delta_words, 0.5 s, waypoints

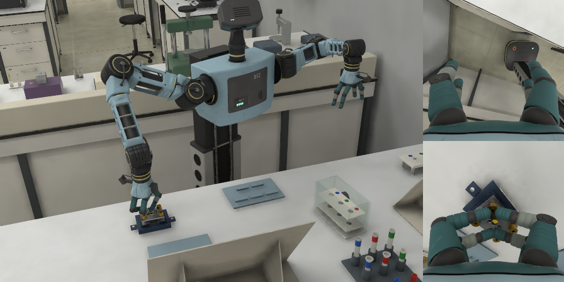R -253 940 1233, 3 100 -1, 41 0 91, 5, tips 19 -11 108, 19 10 109, -19 5 107, -19 -5 107. L 535 777 1733, 0 100 0, -81 0 -59, 112, tips 19 66 131, 19 -66 131, -19 -66 131, -19 66 131. Base. Camera 988, -2 48 88, 100 4 0

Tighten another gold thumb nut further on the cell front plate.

R left 1 near 2 cw 7 close 5t500511492i500484487m500488490r500511491 L right 0 B500500500
